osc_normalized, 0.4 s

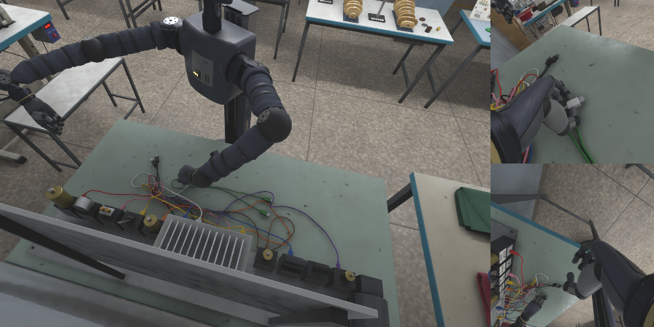R 656 -242 154, -24 91 -34, 9 -33 -94, 10, tips 18 29 107, 18 65 108, 6 43 74, -10 41 66, -22 40 59. L 402 212 -3, -25 -6 -97, -21 98 -1, 5, tips 18 -33 106, 18 -60 108, 6 -45 63, -10 -43 56, -22 -42 51. Base. Camera 684 677 862, -46 -34 -82, -65 76 5

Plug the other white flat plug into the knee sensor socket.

[0.000, 0.000, 0.000, 0.000, 0.000, 0.000, 0.78, 0.000, 0.000, 0.000, 0.000, 0.000, 0.000, 0.000, 0.000, 0.000, 0.000, 0.000, 0.000, 0.000, 0.000, 0.000, -0.005, 0.047, 0.161, 0.013, 0.011, -0.156, 1.00, 0.000, 0.000, 0.000, 0.000, 0.000, 0.000, 0.000, 0.000, 0.000, 0.000, 0.000, 0.000, 0.000, 0.000, 0.000, 0.000, 0.000, 0.000]
